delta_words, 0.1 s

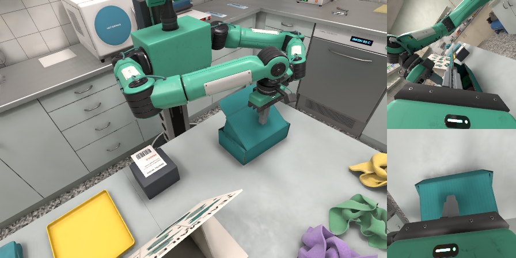R 187 509 562, 0 100 0, -83 0 -56, 0. L 196 466 687, -83 0 -56, -29 86 43, 2. Camera 625, -7 68 73, 100 10 0

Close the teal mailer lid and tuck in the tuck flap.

R away 1 open 1 L down 1 tipnear 2 tipright 1 close 2
